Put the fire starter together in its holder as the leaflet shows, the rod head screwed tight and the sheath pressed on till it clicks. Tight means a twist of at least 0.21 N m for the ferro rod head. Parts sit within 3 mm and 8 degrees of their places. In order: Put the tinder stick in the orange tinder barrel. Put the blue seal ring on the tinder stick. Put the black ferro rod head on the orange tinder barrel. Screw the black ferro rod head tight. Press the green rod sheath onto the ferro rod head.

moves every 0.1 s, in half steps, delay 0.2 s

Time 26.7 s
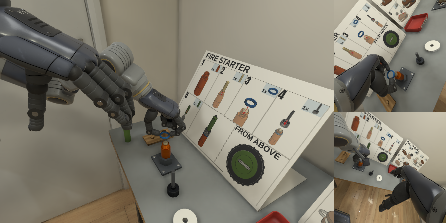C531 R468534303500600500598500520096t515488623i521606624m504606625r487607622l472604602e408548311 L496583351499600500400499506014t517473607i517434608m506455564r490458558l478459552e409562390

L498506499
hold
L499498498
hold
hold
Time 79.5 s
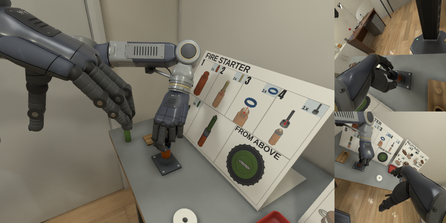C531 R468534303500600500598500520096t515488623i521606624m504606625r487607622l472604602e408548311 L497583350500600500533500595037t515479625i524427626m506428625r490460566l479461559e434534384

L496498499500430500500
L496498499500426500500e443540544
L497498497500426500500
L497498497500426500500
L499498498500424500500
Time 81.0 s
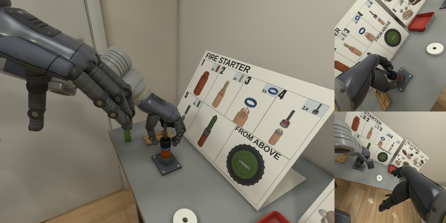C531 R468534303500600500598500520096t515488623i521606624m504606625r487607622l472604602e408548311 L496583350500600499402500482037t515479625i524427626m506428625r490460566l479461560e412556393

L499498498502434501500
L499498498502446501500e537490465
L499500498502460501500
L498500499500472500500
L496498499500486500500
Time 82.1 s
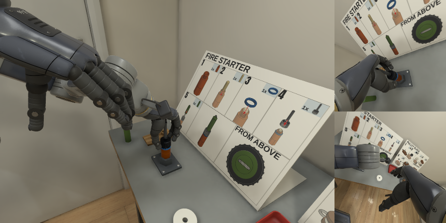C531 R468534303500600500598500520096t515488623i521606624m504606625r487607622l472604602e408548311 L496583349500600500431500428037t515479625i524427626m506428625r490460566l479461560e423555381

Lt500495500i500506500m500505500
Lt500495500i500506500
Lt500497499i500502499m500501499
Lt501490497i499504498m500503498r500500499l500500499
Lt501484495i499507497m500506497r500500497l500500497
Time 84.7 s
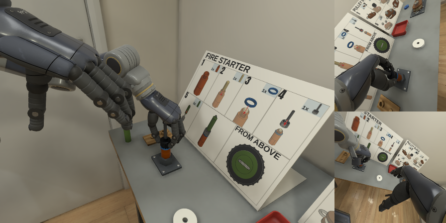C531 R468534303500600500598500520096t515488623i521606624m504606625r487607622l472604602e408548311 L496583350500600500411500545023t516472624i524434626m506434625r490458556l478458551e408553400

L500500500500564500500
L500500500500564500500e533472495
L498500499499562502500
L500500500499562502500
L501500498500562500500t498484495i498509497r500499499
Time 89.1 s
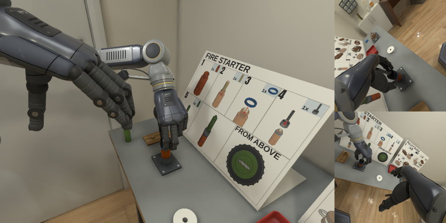C531 R468534304500600500598500520096t515488623i521606624m504606625r487607622l472604602e408548311 L496583350500600501456499590037t515479624i523427626m506427625r490460566l479461560e415547399

L499500498500426500500
L497500495500426500500
L497498497500424500500
L499498498500424500500
L499500498500424500500e520510475
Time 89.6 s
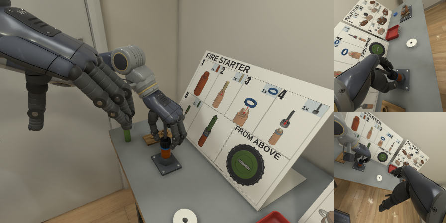C531 R468534303500600500598500520096t515488623i521606624m504606625r487607622l472604602e408548311 L496583350500600500408500538037t515479624i523427626m506427625r490460566l479461560e408552400

L499500496500424500500
L499498496502426501500
L499498498501426502500
L501500498501430502500e546494457
L499500498502440501500
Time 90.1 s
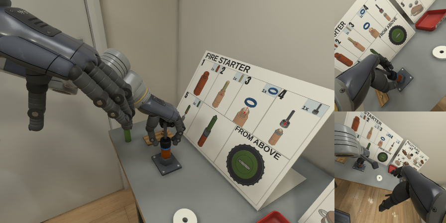C531 R468534303500600500598500520096t515488623i521606624m504606625r487607622l472604602e408548311 L496583350500600500405500468037t515479624i523427626m506427625r490460566l479461560e416555391

L498498499502452501500
L498498499500466500500
L499498498500480500500
hold
L499498498500498500500
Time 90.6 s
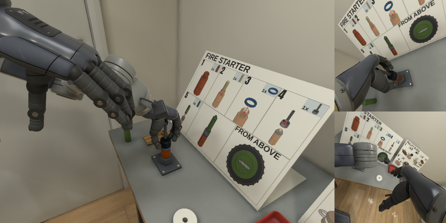C531 R468534303500600500598500520096t515488623i521606624m504606625r487607622l472604602e408548311 L496583350500600499430500429037t515479624i523427626m506427625r490460566l479461560e423554383

hold
hold
Lt500495500i500506500m500505500
hold
Li500506500m500505500
Lt499496500i500506500m500505500
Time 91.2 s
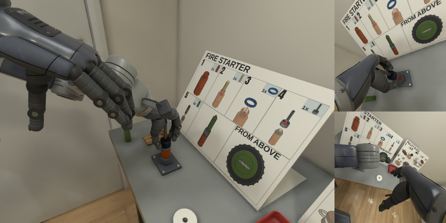C531 R468534303500600500598500520096t515488623i521606624m504606625r487607622l472604602e408548311 L496583350500600499431500428032t515477624i523430626m506430626r490460566l479461560e423554382

Lt499496500i500507500m500505500
Lt500498499i500503499m500502499
Lt501491498i499505498m500504498r500500498l500499498
Lt501484496i499508497m500506497r500500497l501500497
Lt501483495i499509497m500507497r500500497l501499497
Lt501483495i499510497m500509497r500500497l501499497
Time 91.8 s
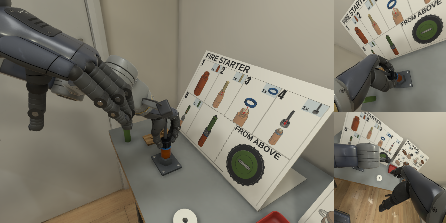C531 R468534303500600500598500520096t515488623i521606624m504606625r487607622l472604602e408548311 L496583350500600499431500428025t515474624i524435626m506434625r490460565l478461559e423554383

Lr500500497
Lr500500497l500500498
Lt500489497i499507498m500506498r500500497l500500498
L498498499502504501500l500500498
L498498499502514501500r500499497l500499498
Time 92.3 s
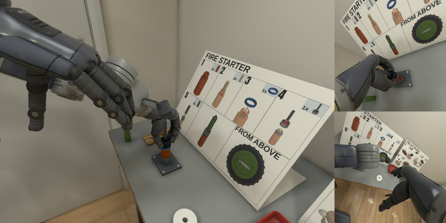C531 R468534303500600500598500520096t515488623i521606624m504606625r487607622l472604602e408548311 L496583350500600499431500428024t516473624i524435625m506434625r490460560l479460554e423554382

L496498499500524500500t501488497l500499498
L496500499500534500500e481500530
L498500499500544500500t501487497i498508498r500499499l500499499
L498498499500556500500t500485497i498509498m499507498
L496498499500562500500t500484495i498510497m499508497r499498499
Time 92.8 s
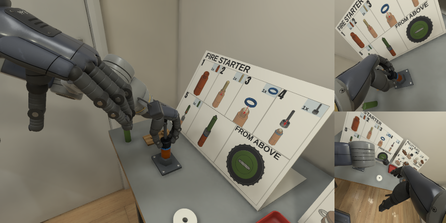C531 R468534303500600500598500520096t515488623i521606624m504606625r487607622l472604602e408548311 L496583350500600500417500444024t517474624i524435625m506434625r490459557l478459552e419554388

L496500499500562500500t500483495e466496538
L496500499498562499500
L496498501498562499500
L498498501500562500500
L498500499500562500500
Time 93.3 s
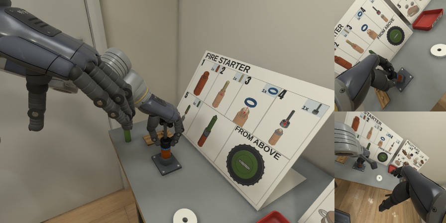C531 R468534303500600500598500520096t515488623i521606624m504606625r487607622l472604602e408548311 L496583350500600500400500499023t517473624i524434626m506434625r490457556l478458551e410554398

L498500499500564500500
L498498501500564500500
L498498501500562500500e512478510
L498500501500562500500
L498500501499562502500t499484496i499511497
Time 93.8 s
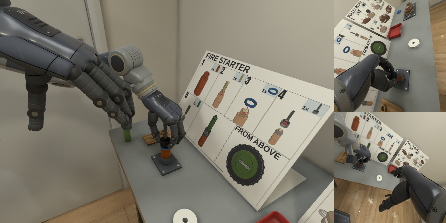C531 R468534303500600500598500520096t515488623i521606624m504606625r487607622l472604602e408548311 L496583350500600500417500556023t517473624i524434625m505434625r490457556l478458551e409549402

L498498499499562502500
L500498500500564500500
L500498500500564500500
L500498500500562500500e550466473
L500500500500562500500
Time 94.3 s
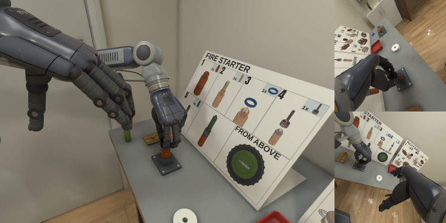C531 R468534303500600500598500520096t515488623i521606624m504606625r487607622l472604602e408548311 L496583350500600500463500593023t516473624i525435625m505434625r490457556l478458551e419544398

L500498500500562500500
L500498500502562501500
L501498498502558501500
L501498498500550500500
L501498498500540500500
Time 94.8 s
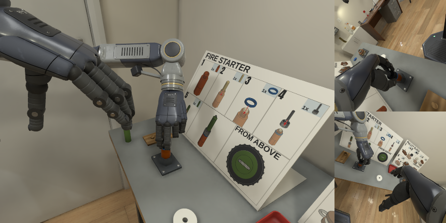C531 R468534303500600500598500520096t515488623i521606624m504606625r487607622l472604602e408548311 L496583350500600500521500598023t517473624i525435626m505434625r490457556l478458551e432535387

L499498498502528501500
L499498498502518501500t498484495m501509497
hold
hold
hold
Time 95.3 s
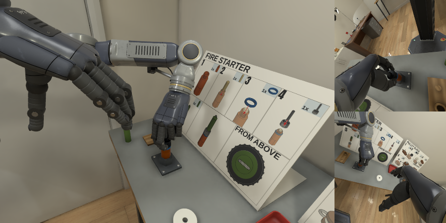C531 R468534303500600500598500520096t515488623i521606624m504606625r487607622l472604602e408548311 L496583350500600500548500588023t517473624i525435626m506434625r490457556l478458551e438530379

Lt499492498i499505499m500504499
Lt501500500i499500500m500501500
Lt500501500i500499500m500499500
Lt500502500i500498500m500497500
Lt499503500i500497500m500496500
Lt499506500i500494500m500494500r500501502l500501501
Lt499504500i499495499r501503503l501502505
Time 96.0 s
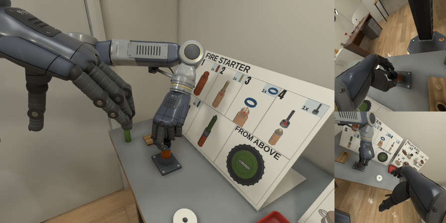C531 R468534303500600500598500520096t515488623i521606624m504606625r487607622l472604602e408548311 L496583350500600500548500588028t517475624i525432626m507432626r490457556l478458551e438530379

Lt499502500m500498499r500502506l500501503
Lr500501504l501502503
Ll501502503
Li500501500r500500502
Lr500500502l500500502
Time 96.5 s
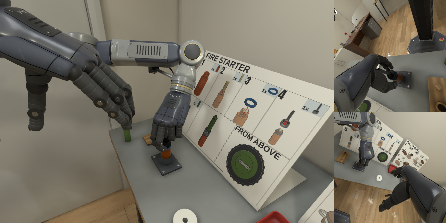C531 R468534303500600500598500520096t515488623i521606624m504606625r487607622l472604602e408548311 L496583350500600500548500588038t516479624i524427625m507427625r490460561l478461555e438530379

Lr500500502l500500502
Lr500500502
Lr500500502l501500501
L498498499500494500500r500500502l500499501
L496498499500484500500l500499501
L496500499500472500500e478514533
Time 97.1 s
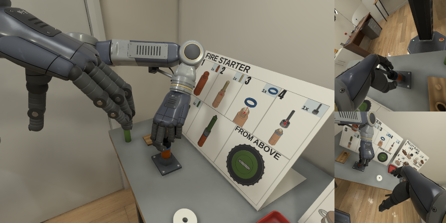C531 R468534303500600500598500520096t515488623i521606624m504606625r487607622l472604602e408548311 L497583350500600500546500589037t515479624i524428625m507427625r490460565l479461559e437530380

L496500499500460500500
L498498499500446500500
L498498499501434498500
L496498499501428498500e441540551
L497498497500426500500
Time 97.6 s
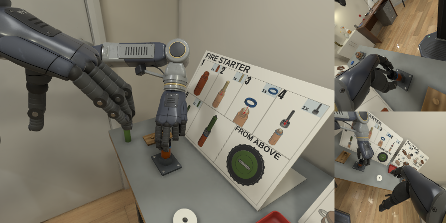C531 R468534303500600500598500520096t515488623i521606624m504606625r487607622l472604602e408548311 L496584350500600501504499600037t515479624i524428625m507427625r490460566l478461560e427538392

L497500497500426500500
L497498497498424499500e450526529
L497498497498424499500
L499498498500426500500
L499498498500426500500
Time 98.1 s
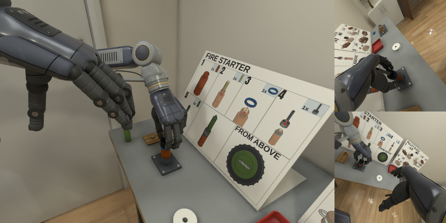C531 R468534303500600500598500520096t515488623i521606624m504606625r487607622l472604602e408548311 L496584350500600500437500578037t515479624i524428625m507427625r490460566l478461560e412546402

L497500497500424500500
L497500497500424500500
L499498496500426500500e511512484
L499498496500426500500
L499500498500424500500
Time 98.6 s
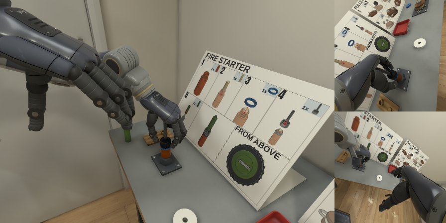C531 R468534303500600500598500520096t515488623i521606624m504606625r487607622l472604602e408548311 L496583350500600500402500518037t515479624i524428625m507427625r490460566l478461560e409551401

L499500498502424501500e539504461
L499500498502424501500
L499500498502430501500
L499500498501440502500
L499500498501452502500e533492466
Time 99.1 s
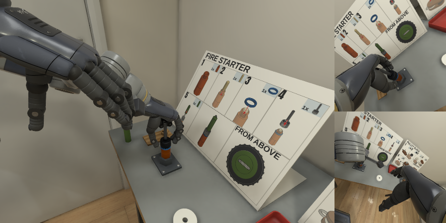C531 R468534303500600500598500520096t515488623i521606624m504606625r487607622l472604602e408548311 L496584350501600500414500450037t515479624i524428625m507427625r490460566l478461560e418553390

L499498498500466500500
L499498498500480500500
hold
L498498499502498501500
hold
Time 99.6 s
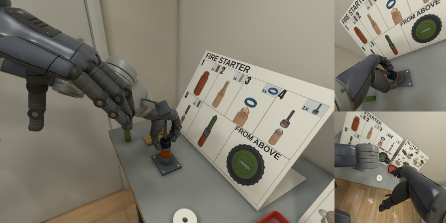C531 R468534303500600500598500520096t515488623i521606624m504606625r487607622l472604602e408548311 L496584350500600499431499428037t515479624i524428625m507427625r490460566l478461560e423552384

hold
Lt500495500i500504500m500504500
hold
Li500504500m500504500
Lt499496500i500504500m500504500
Lt499496500m500504500
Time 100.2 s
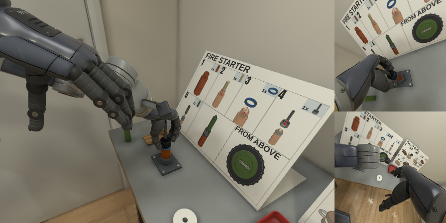C531 R468534303500600500598500520096t515488623i521606624m504606625r487607622l472604602e408548311 L496584350500600500431500427029t516475624i524431625m507431625r490460566l478461560e424552384

Lt500499500i500504500m500504500
Lt500497499i499501500m500501500
Lt501490497i499504499m499503498r500500498l501500498
Lt501483495i499506498m499506497r500500497
Lt501483495i499507498m499507497r500500497l501500497
Li499508498m500507498r500500497
Lr500500497l501500497
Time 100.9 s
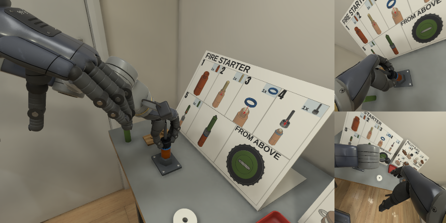C531 R468534303500600500598500520096t515488623i521606624m504606625r487607622l472604602e408548311 L496584350500600500431500428023t515472624i524433625m506434624r490460563l479461557e424552384

Lr500500497
Lr500500497l500500498
Lr500499497l500500498
L498498499500504500500
L499498498500514500500r500499498l500499498
L499498498500524500500
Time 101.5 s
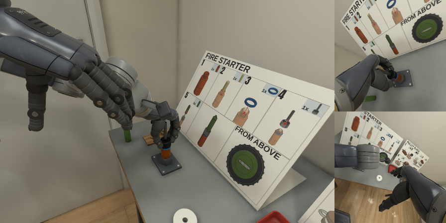C531 R468534303500600500598500520096t515488623i521606624m504606625r487607622l472604602e408548311 L496584350500600500431500428023t515472624i524434625m506434625r490460559l479461554e423552384

L498498499500534500500
L499498498500544500500r499499499l500499499e473500534
L499498498500554500500
L499498498498562499500
L499498498498564499500r500498499l500499499e465496540
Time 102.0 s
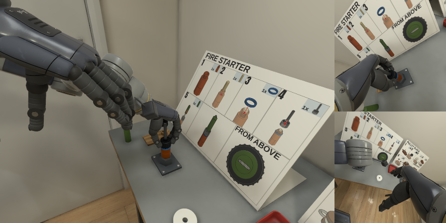C531 R468534303500600500598500520096t515488623i521606624m504606625r487607622l472604602e408548311 L496584350500600500412500453023t515472624i524434625m506434625r490459557l478459552e417553392

L499498498500562500500
L499498498500562500500
L499498498500562500500
L498498499500562500500
L498498499500562500500e494480519
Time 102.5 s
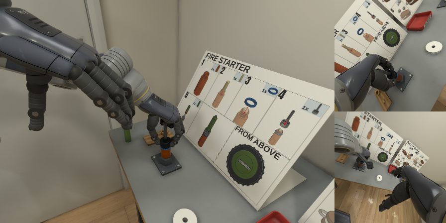C531 R468534304500600500598500520096t515488623i521606624m504606625r487607622l472604602e408548311 L496584350499600500401499511023t515472624i524434625m506434625r490457556l478458551e410551400

L498498499500562500500
L499498498500562500500
L499498498500564500500
L499498498500564500500
L499498498500562500500
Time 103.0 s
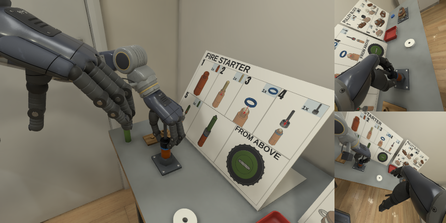C531 R468534303500600500598500520096t515488623i521606624m504606625r487607622l472604602e408548311 L496584350500600501424499565023t515472624i524434625m506434625r490457556l478458551e411547403

L499498498500562500500
L499498498500564500500
L499498498500564500500e550468473
L499498498500562500500
L499498498501562498500t500485496
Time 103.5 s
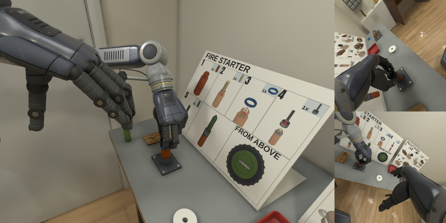C531 R468534303500600500598500520096t515488623i521606624m504606625r487607622l472604602e408548311 L496584350500600500474500597023t515472624i524434625m506434625r490457556l478458551e422541397

L499498498501562498500
L499498498502558501500
L499498498502550501500
L499498498500538500500
L499498498500528500500
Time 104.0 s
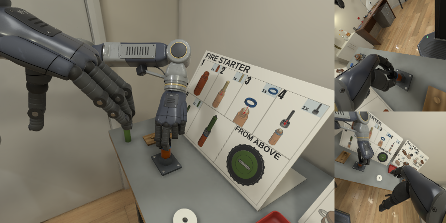C531 R468534303500600500598500520096t515488623i521606624m504606625r487607622l472604602e408548311 L496584350500600500531500595023t515472624i524434625m506434625r490457556l478458551e435532384

L499498498502518499500
hold
hold
L497498497500500500500t499488497i499506498m500505498
Lt500496499i500502499m500502499
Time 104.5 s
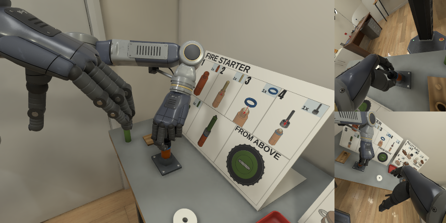C531 R468534303500600500598500520096t515488623i521606624m504606625r487607622l472604602e408548311 L496584350500600500548500588023t515472624i524434625m506434625r490457556l478458551e438530379

Lt500501500i500499500m500499500
Lt500502500i500498500m500498500
Lt500503500i500497500m500497500
L498498499t500504500i500496500m500496500
Lt500504500i500496500m500496500r500502503l501502504
Lr500501503l500501503
Lm500498500r500502506l501502506
Lr500501503l500501503
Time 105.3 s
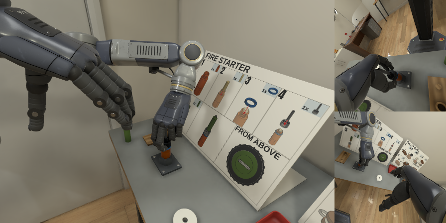C531 R468534303500600500598500520096t515488623i521606624m504606625r487607622l472604602e408548311 L497584350500600500548500588035t515478624i524428625m506429625r490458558l478459553e438530379

Ll500500503
Lr500500502l500500502
hold
L497498497500498500500r500500502
L496498499500490500500r500500502l501500501
L498498499500478500500r500500502e484506525
